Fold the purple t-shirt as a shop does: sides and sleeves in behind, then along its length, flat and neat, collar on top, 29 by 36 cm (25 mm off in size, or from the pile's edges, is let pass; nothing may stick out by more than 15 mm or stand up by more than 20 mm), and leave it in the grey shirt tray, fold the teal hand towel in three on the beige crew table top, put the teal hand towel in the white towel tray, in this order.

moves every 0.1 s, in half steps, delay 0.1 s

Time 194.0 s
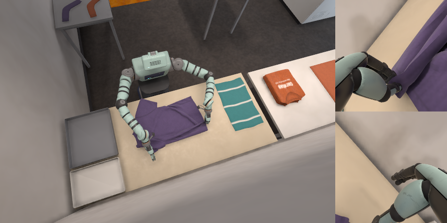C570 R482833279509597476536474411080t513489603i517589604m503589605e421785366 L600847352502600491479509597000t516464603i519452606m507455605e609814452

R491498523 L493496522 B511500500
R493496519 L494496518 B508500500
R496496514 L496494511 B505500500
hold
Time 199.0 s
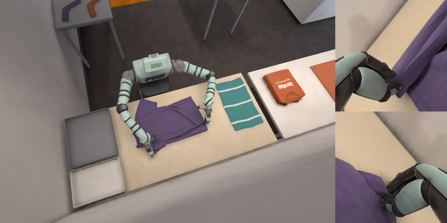C570 R479856283502600495530495405000t514537600i519549603m504550602e424793361 L600847352502600492479509597000t516464603i519452606m507455605e611813451

Rt501509497i498491497m500497500
Rt500503500i498494499m500500501
Rt501501500i500495499m500500501
Rt501498501i500497500m500501501
Rt500492503i500504501m500501502
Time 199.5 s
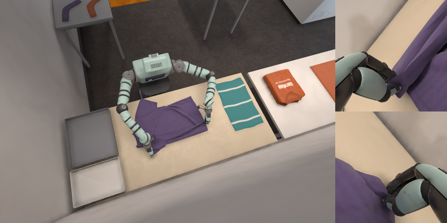C570 R479855283502600495530495405002t513535601i517549604m503551604e423793361 L600847352502600492479509597000t516464603i519452606m507455605e611813451

Rt500496502i500501500m500502501
Rt501504500i500497499m500499500
Rt501512496i500491497m500496498
Rt502515494i500489496m500495498
Rt503524487i499483492m500492496
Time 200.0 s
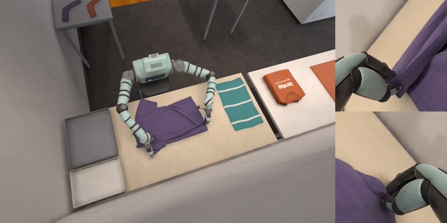C570 R479855283502600495530495405000t514536602i518549604m503549604e423793361 L600847352502600492479509597000t516464603i519452606m507455605e611813451

Rt504525485i499481491m501491496
Rt504526485
Ri500480491
Rt504526484
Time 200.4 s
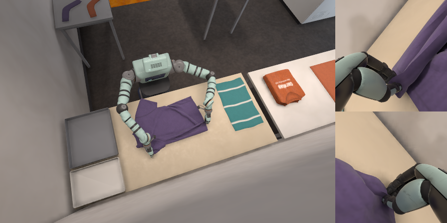C570 R479855283502600495530495405000t513537602i517549604m504548604e423793361 L600847352502600491479509597000t516464603i519452606m507455605e611813451

Ri500479490m500491496
hold
Rt504527484
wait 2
Ri497479490
R500488500497500500500
